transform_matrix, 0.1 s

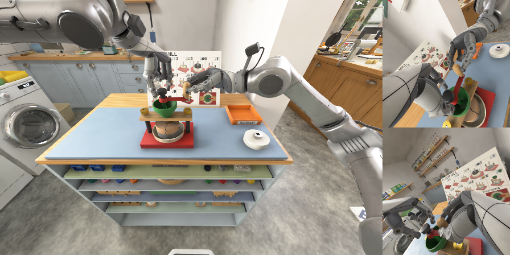R 548 14 221, -14 93 -34, 99 15 0, 17, tips 15 31 134, 26 65 135, 7 63 135, -11 47 60. L 531 101 220, 0 1 -100, -85 52 1, 25, tips 14 -22 134, 16 -80 136, 7 -47 80, -11 -44 71. Camera 141 1 385, 77 1 -63, 2 -100 0
right matrix: -0.056 0.988 -0.142 0.548 0.337 0.153 0.929 0.014 0.940 0.004 -0.342 0.221; gripper: 0.017; thumb: 0.015 0.031 0.134; index: 0.026 0.065 0.135; middle: 0.007 0.063 0.135; ring: -0.011 0.047 0.060
left matrix: -0.520 -0.854 -0.003 0.531 -0.854 0.520 0.009 0.101 -0.006 0.007 -1.000 0.220; gripper: 0.025; thumb: 0.014 -0.022 0.134; index: 0.016 -0.080 0.136; middle: 0.007 -0.047 0.080; ring: -0.011 -0.044 0.071

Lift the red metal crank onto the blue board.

right matrix: -0.056 0.988 -0.143 0.548 0.336 0.153 0.929 0.014 0.940 0.004 -0.341 0.221; gripper: 0.002; thumb: 0.016 0.043 0.130; index: 0.025 0.061 0.134; middle: 0.006 0.057 0.133; ring: -0.011 0.046 0.060
left matrix: -0.807 -0.590 -0.002 0.531 -0.590 0.807 0.001 0.102 0.001 0.002 -1.000 0.220; middle: 0.006 -0.047 0.079
